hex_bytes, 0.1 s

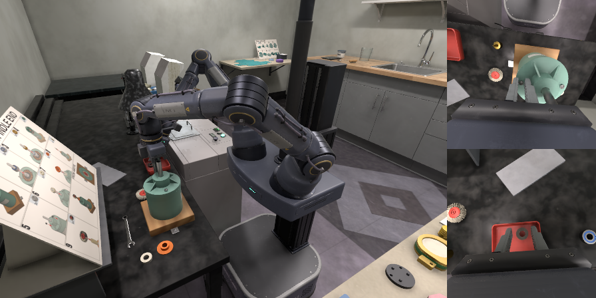R -339 553 906, -48 84 -26, -48 0 88, 40. L -223 452 640, 1 100 0, 50 0 -86, 13. Base. Camera 1366, 0 49 87, 100 0 0

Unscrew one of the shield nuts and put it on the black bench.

800800800800800800A3A8048018007FD802809E16800800800
